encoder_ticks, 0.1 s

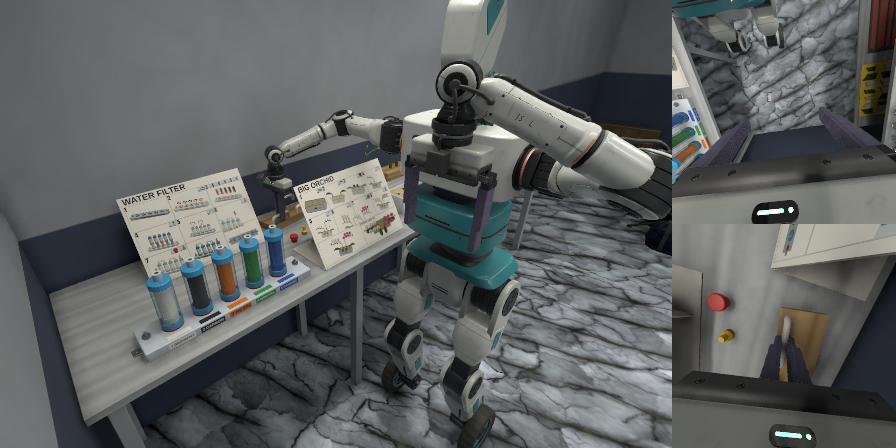R joints 96 106 -113 86 -91 73 -27, 247 -659 853, 0 0 -100, 14 -99 0, 11. L joints 111 37 -75 99 112 -114 68, 406 170 1186, 0 0 -100, 0 100 0, 128. Torso joints 393. Base. Camera 927 476 1516, -57 -66 -48, -75 66 -2
3141,3251,758,3026,1018,2875,1736,11,3310,2474,1200,3169,3328,748,2825,128,393,0,0,2048

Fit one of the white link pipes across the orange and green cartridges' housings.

3141,3254,765,3028,1017,2882,1737,8,3310,2474,1200,3170,3328,748,2825,128,393,0,0,2048
